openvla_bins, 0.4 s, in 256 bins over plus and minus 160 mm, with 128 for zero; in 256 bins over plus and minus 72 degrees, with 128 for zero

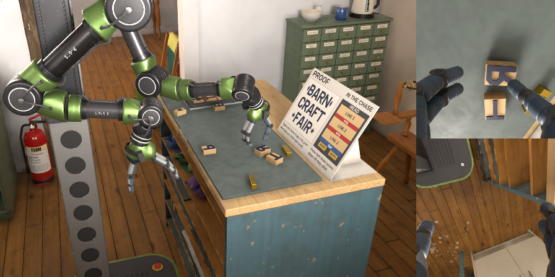R -172 132 1428, 27 83 49, 95 -32 2, 126, tips 0 -75 146, 12 74 147, -12 74 147. L 184 4 1712, 1 88 47, 85 -25 47, 54, tips 0 36 145, 12 -35 147, -12 -35 146. Base. Camera 876, -1 -89 -47

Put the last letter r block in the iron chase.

128 128 128 128 128 128 255 128 128 128 128 128 128 128 128 128 145 129 137 128 125 127 120 128 131 129 128 127 128 128 125 129 128 128 128
